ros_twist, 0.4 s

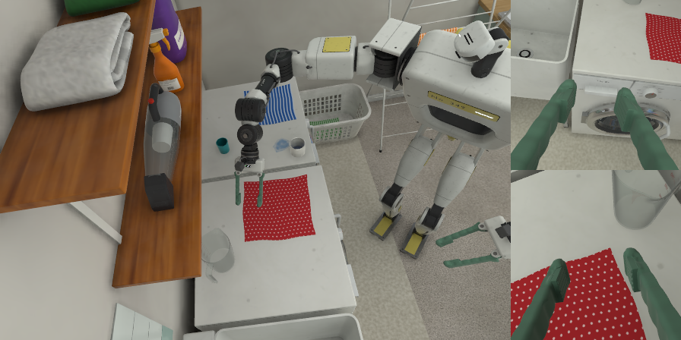R 732 -440 182, 57 30 -76, 50 -86 3, 62. L 562 168 270, 55 -60 -58, -74 -68 0, 44. Camera 1079 74 1238, -36 -45 -82, -63 76 -14

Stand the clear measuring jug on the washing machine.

right_twist: {linear: {x: 0.227, y: 0.046, z: 0.045}, angular: {x: 0.04, y: -0.12, z: 0.00}}
right_gripper: {position: 0.057}
left_twist: {linear: {x: 0.000, y: 0.000, z: 0.000}, angular: {x: 0.00, y: 0.00, z: 0.00}}
left_gripper: {position: 0.044}
